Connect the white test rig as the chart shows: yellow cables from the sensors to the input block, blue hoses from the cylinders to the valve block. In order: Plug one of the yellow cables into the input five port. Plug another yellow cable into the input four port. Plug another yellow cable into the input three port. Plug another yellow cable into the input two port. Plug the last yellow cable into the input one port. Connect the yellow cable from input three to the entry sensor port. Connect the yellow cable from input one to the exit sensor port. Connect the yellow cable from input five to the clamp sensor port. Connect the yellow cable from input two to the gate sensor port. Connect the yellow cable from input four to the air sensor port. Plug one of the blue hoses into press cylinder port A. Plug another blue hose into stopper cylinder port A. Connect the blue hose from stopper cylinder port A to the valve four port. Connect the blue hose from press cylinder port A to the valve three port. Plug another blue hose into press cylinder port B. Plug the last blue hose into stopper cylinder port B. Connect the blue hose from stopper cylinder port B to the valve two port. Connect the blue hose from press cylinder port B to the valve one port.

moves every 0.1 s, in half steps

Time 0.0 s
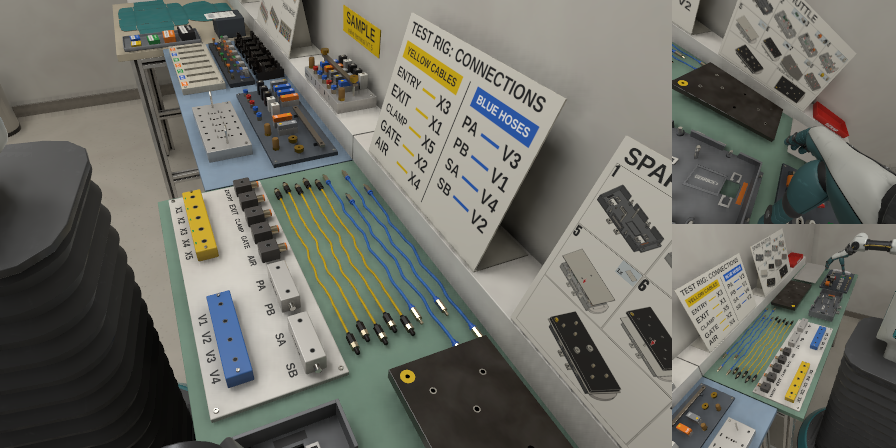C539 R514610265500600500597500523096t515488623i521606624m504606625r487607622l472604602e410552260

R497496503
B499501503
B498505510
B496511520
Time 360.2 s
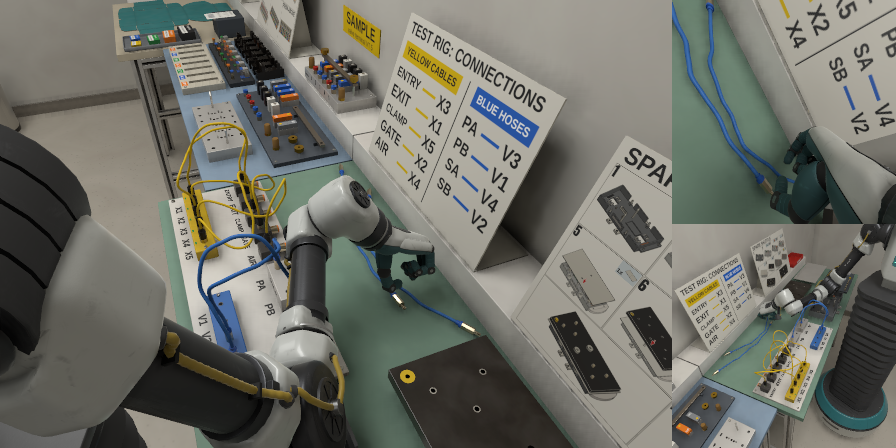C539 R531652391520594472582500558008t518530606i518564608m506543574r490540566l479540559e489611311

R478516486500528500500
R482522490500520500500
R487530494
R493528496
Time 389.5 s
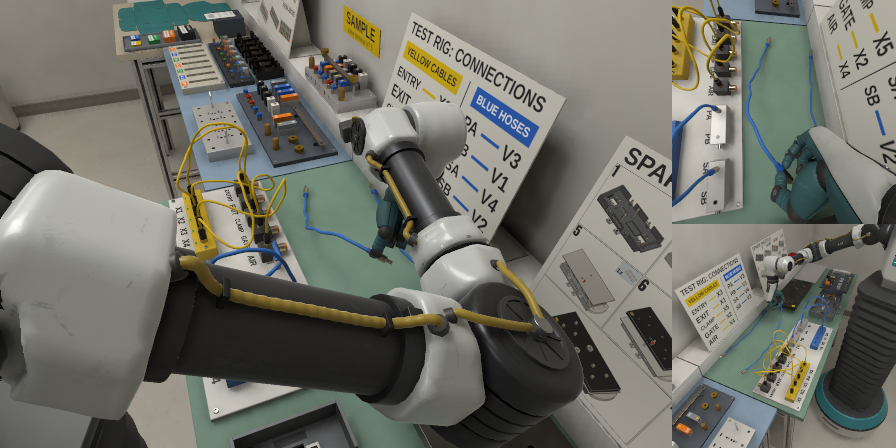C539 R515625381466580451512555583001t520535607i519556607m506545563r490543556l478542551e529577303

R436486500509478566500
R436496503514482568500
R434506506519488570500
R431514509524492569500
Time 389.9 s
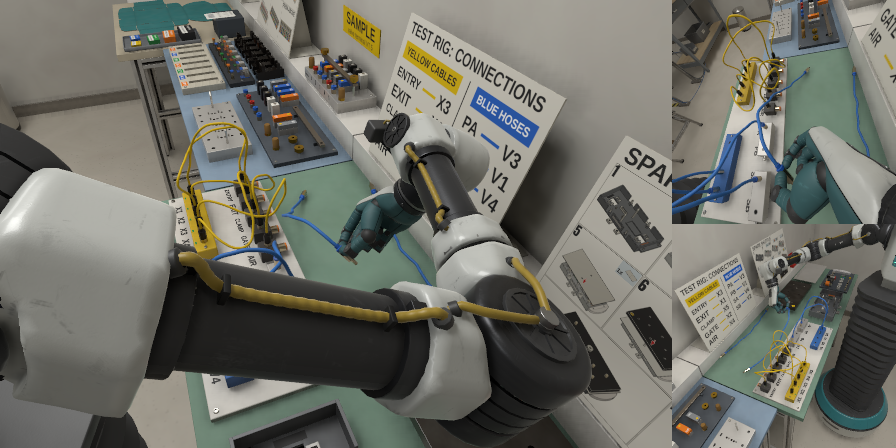C539 R501625382439563453479544587001t520535607i519556607m506545563r490543556l478542551e530575303

R428522509527496566500
R427526508533500563500
R427528508532506560500t500520486i504482487
R430530508532510555500t500521486i504482486
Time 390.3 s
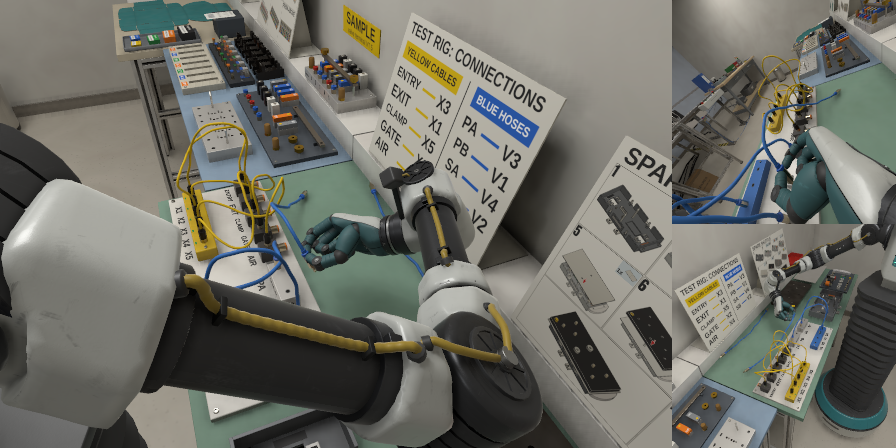C539 R487629384416541464467514593001t520535607i519556607m506545563r490543556l478542551e524585303

R435530507529512546500t500519488i504483488
R455534503521510531500t499515491i503487491m500500499r500501499l500500499
R475538502511506518500t499510494i502490494
R489534501i502491494
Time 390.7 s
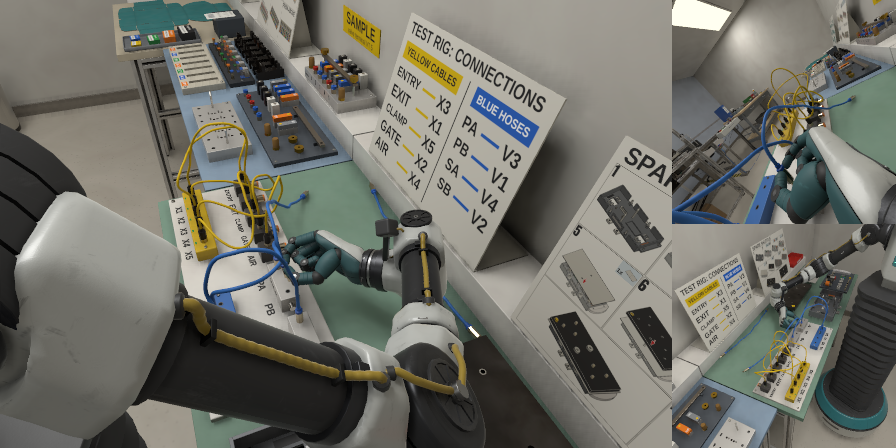C539 R479636385408528473471496596001t520535607i519556607m506545562r490544556l478542550e516594303

R494526500
R497514500500500500500t499510494
hold
hold
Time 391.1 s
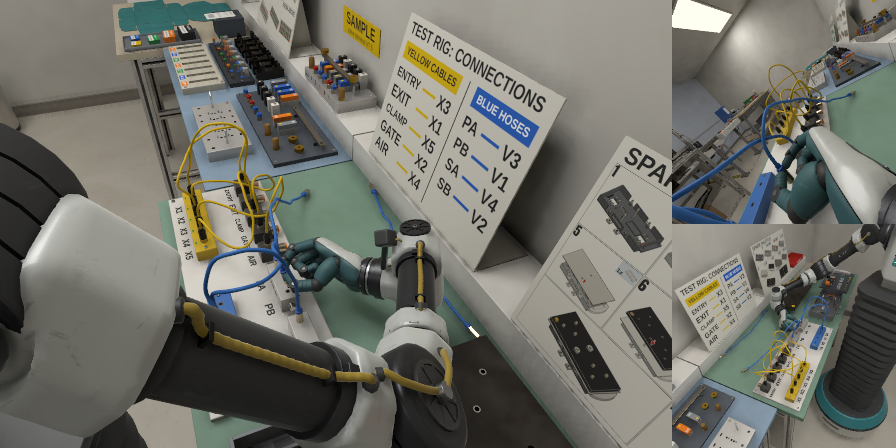C539 R479639385407527474471495596001t520535607i519556607m506545562r490544555l478542550e513597304

hold
hold
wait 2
R496498499507498501500
R494500500514496502500
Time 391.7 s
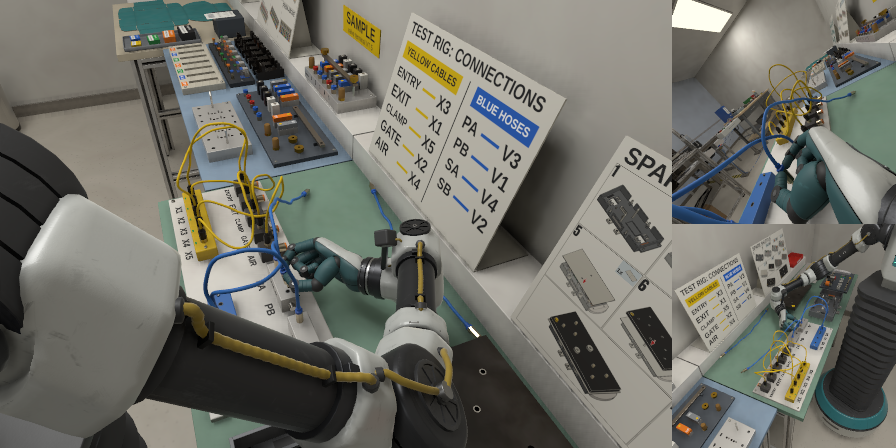C539 R478639385408528474471494596001t520535607i519556607m506545562r490544555l478542550e513597304

R493502502519494503500
R493502502519494503500
R496506499511496502500
R497506500
